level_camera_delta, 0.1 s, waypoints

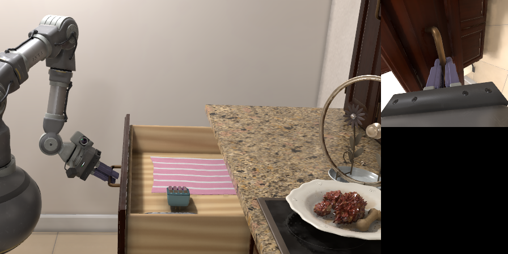R -204 733 1543, 86 51 8, -50 86 -5, 11. Camera 785, 2 33 94, 100 -6 0

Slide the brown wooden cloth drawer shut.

R501499500500501500489
